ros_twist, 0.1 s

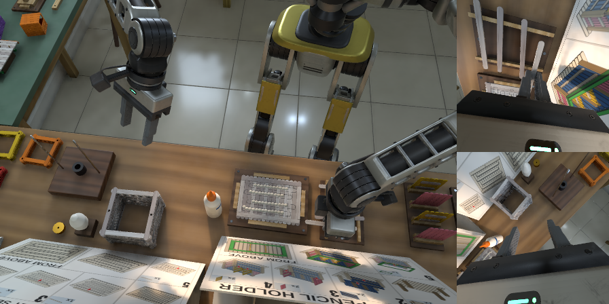R 510 -297 205, 38 -20 -90, -40 -92 4, 58. L 518 137 49, 0 0 -100, 98 18 0, 9. Base. Camera 809 28 807, -45 -19 -87, -34 94 -3

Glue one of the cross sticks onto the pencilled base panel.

right_twist: {linear: {x: 0.000, y: 0.000, z: 0.000}, angular: {x: 0.00, y: 0.00, z: 0.00}}
right_gripper: {position: 0.058}
left_twist: {linear: {x: 0.016, y: -0.233, z: 0.013}, angular: {x: 0.00, y: 0.00, z: 0.00}}
left_gripper: {position: 0.008}
cmd_vel: {linear: {x: 0.000, y: 0.000}, angular: {z: 0.00}}
